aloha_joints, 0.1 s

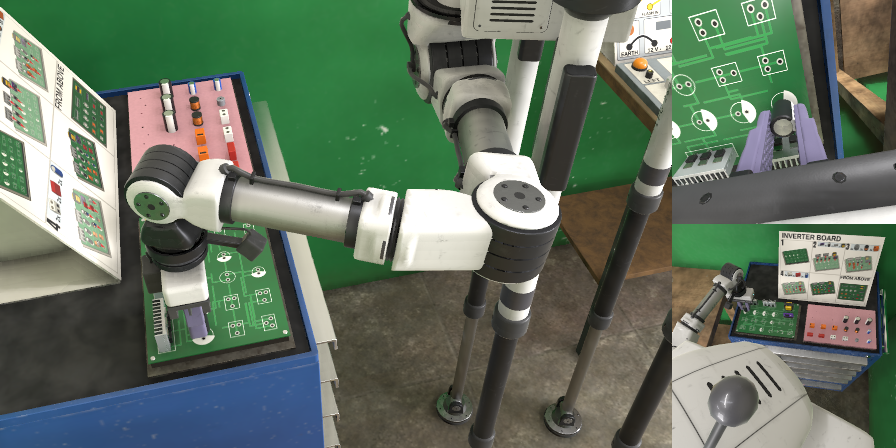R joints -103 93 83 108 -95 -96 -24, 550 361 1011, 0 0 -100, -32 95 0, 21. Torso joints 689. Base. Camera 308 914 1732, 8 -71 -70, -100 -10 -2
[-1.803, 1.624, 1.442, 1.887, -1.659, -1.679, -0.414, 0.19, 0.689, 0.000, 0.000, 0.000]

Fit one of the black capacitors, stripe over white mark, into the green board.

[-1.805, 1.621, 1.445, 1.888, -1.655, -1.677, -0.412, 0.00, 0.689, 0.000, 0.000, 0.000]
